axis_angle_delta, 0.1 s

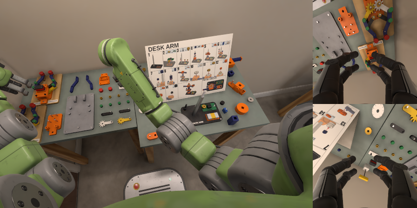R 571 27 167, 39 -7 -92, -42 88 -24, 42, tips 18 -29 147, 18 29 146, -18 29 146, -18 -29 147. L 577 487 184, 16 -6 -99, 34 94 0, 30, tips 18 23 147, 18 -23 146, -18 -22 146, -18 23 147. Base. Camera 99 -10 721, 48 -10 -87, -19 -98 0

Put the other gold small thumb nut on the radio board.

right position: 5.9 0.0 -0.6; rotation: 0.17 -0.53 -0.83 16.3; gripper: 4.2; thumb: 0.0 0.0 0.0; index: 0.0 0.0 0.0; middle: 0.0 0.1 0.0; ring: 0.0 0.0 0.0
left position: 0.0 0.0 0.0; rotation: -0.70 0.66 -0.26 0.1; gripper: 3.1; thumb: 0.0 0.0 0.0; index: 0.0 -0.1 0.0; middle: 0.0 0.0 0.0; ring: 0.0 0.0 0.0
base: 0.0 0.0 0.0
